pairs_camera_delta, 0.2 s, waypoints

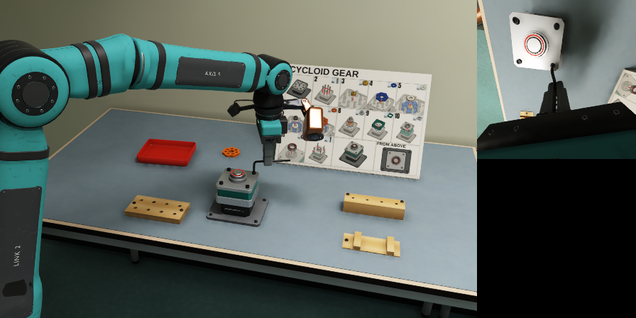R 74 2 1242, 1 87 49, -9 -48 87, 4. Camera 749, -1 -87 -49

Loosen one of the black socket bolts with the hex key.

position x=-2 y=-2 z=+7 rotation rx=+0.4 ry=-10.0 rz=-5.3 grip=-4
